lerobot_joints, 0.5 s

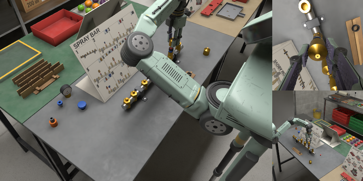R joints -13 116 78 98 -117 -97 -159, 580 -319 154, 0 0 -100, -94 35 0, 33. Torso joints 621. Base. Camera 191 548 830, 38 -55 -75, -82 -58 0
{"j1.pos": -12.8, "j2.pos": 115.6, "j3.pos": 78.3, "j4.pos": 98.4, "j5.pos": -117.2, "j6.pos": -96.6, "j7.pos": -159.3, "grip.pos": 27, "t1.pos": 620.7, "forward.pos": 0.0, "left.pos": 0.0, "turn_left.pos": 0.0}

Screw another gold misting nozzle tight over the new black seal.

{"j1.pos": -13.2, "j2.pos": 115.0, "j3.pos": 78.7, "j4.pos": 99.3, "j5.pos": -116.6, "j6.pos": -96.0, "j7.pos": -159.4, "grip.pos": 20, "t1.pos": 620.7, "forward.pos": 0.1, "left.pos": -0.2, "turn_left.pos": 0.0}
